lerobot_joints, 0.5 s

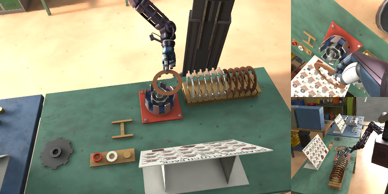R joints 95 54 -143 125 -12 -54 -61, 498 -197 193, 98 19 3, 2 2 -100, 0, tips 13 32 104, 19 43 105, 7 43 105, -8 36 47, -18 35 43. Torso joints 803. Base. Camera 1153 -118 912, -56 -17 -81, -20 98 -6
{"j1.pos": 95.2, "j2.pos": 53.7, "j3.pos": -143.5, "j4.pos": 124.9, "j5.pos": -12.2, "j6.pos": -53.8, "j7.pos": -60.9, "grip.pos": 0, "thumb_x.pos": 13.2, "thumb_y.pos": 32.3, "thumb_z.pos": 104.1, "index_x.pos": 19.3, "index_y.pos": 43.5, "index_z.pos": 105.3, "middle_x.pos": 7.2, "middle_y.pos": 42.8, "middle_z.pos": 105.0, "ring_x.pos": -8.2, "ring_y.pos": 36.1, "ring_z.pos": 47.0, "little_x.pos": -18.4, "little_y.pos": 34.9, "little_z.pos": 42.6, "t1.pos": 802.9, "forward.pos": 0.0, "left.pos": 0.0, "turn_left.pos": 0.0}

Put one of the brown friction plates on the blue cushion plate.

{"j1.pos": 67.2, "j2.pos": 62.2, "j3.pos": -122.3, "j4.pos": 105.6, "j5.pos": -44.9, "j6.pos": -37.3, "j7.pos": -52.3, "grip.pos": 0, "thumb_x.pos": 14.7, "thumb_y.pos": 50.0, "thumb_z.pos": 96.8, "index_x.pos": 18.3, "index_y.pos": 36.5, "index_z.pos": 102.3, "middle_x.pos": 4.5, "middle_y.pos": 33.0, "middle_z.pos": 99.8, "ring_x.pos": -8.3, "ring_y.pos": 36.3, "ring_z.pos": 47.0, "little_x.pos": -18.1, "little_y.pos": 34.9, "little_z.pos": 42.5, "t1.pos": 803.4, "forward.pos": 0.1, "left.pos": -0.1, "turn_left.pos": 0.0}
